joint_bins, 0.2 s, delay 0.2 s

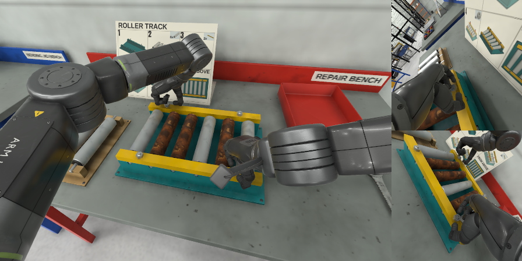R joints 127 28 -113 129 -117 57 -97, 415 -16 70, 1 -1 -100, 87 50 0, 16, tips 17 25 107, 17 68 108, 7 44 67, -10 41 59, -21 40 53. L joints 106 15 -100 54 70 -108 122, 647 226 69, 0 0 -100, -2 -100 0, 17, tips 17 -24 106, 17 -69 107, 7 -44 74, -10 -40 66, -22 -39 60. Torso joints 182. Base. Camera 162 18 458, 69 16 -71, 20 -98 -3

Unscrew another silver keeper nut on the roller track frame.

127 112 134 128 133 166 185 44 128 128 128 128 128 128 128 128 129 128 128 129 128 128 129 131 142 128 156 120 143 108 47 128 128 128 128 128 128 128 128 128 128 128 128 128 128 128 128 128 128 128
